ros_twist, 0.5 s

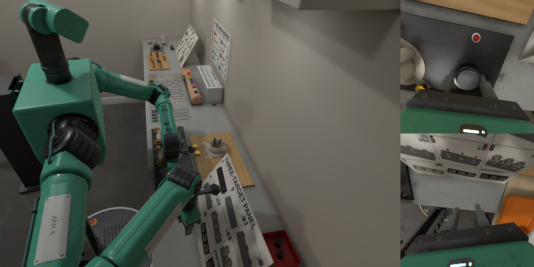R 336 -425 197, 0 0 -100, 15 -99 0, 38. L 388 -64 20, 0 0 -100, -15 -99 0, 58. Base. Camera 215 -825 900, 29 73 -62, 94 -34 3

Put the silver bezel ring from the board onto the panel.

right_twist: {linear: {x: 0.000, y: 0.000, z: 0.000}, angular: {x: 0.00, y: 0.00, z: 0.00}}
right_gripper: {position: 0.038}
left_twist: {linear: {x: 0.000, y: 0.000, z: 0.008}, angular: {x: 0.00, y: 0.00, z: 0.00}}
left_gripper: {position: 0.072}
cmd_vel: {linear: {x: 0.000, y: 0.000}, angular: {z: 0.000}}
